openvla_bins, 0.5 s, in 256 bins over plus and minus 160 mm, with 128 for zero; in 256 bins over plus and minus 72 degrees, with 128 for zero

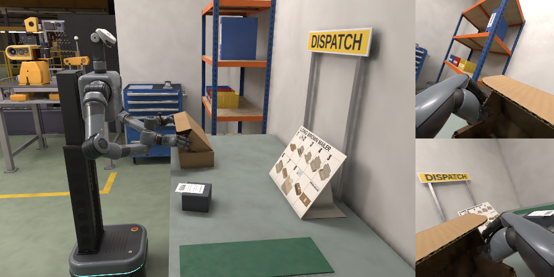R -108 23 1606, 85 27 46, 49 -4 -87, 3, tips 18 36 124, 25 61 126, 6 50 124, -13 50 120. L -166 -104 1988, 92 39 6, -20 59 -78, 1, tips 18 -36 124, 24 -57 126, 6 -52 123, -13 -50 121. Base. Camera 1522, 1 -95 -31

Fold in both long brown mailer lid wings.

104 117 87 106 120 125 64 128 118 128 129 137 127 128 141 128 127 141 128 128 128 128 128 128 128 0 127 129 128 128 128 127 128 128 128 128 129 128 128 128 128
